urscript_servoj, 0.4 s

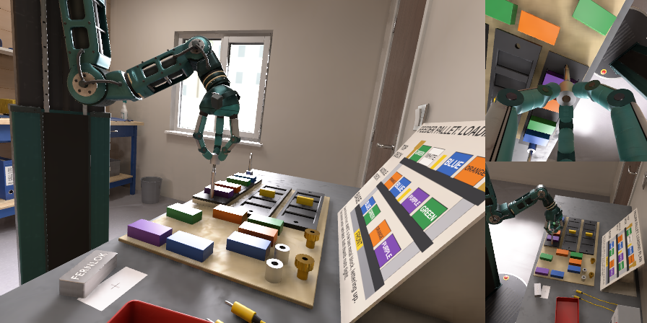R joints -49 0 120 -21 -86 -152, 331 229 141, 0 0 -100, -96 -27 0, 18, tips 0 -17 152, 15 9 152, -15 9 152. Torso joints 827. Base. Camera 799 -158 235, -69 71 -17, 70 71 10
servoj([-0.8521, -0.0001, 2.1000, -0.3584, -1.4932, -2.6518])
rq_move(224)
set_thumb([0.000, -0.017, 0.152])
set_index([0.015, 0.009, 0.152])
set_middle([-0.015, 0.009, 0.152])
set_torso([0.827])
set_base([0.000, 0.000, 0.0000])

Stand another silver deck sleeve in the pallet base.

servoj([-0.8525, -0.0094, 2.0794, -0.3596, -1.4656, -2.6398])
rq_move(249)
set_thumb([0.000, -0.010, 0.149])
set_index([0.005, 0.002, 0.146])
set_middle([-0.003, 0.002, 0.146])
set_base([0.000, 0.000, -0.0001])
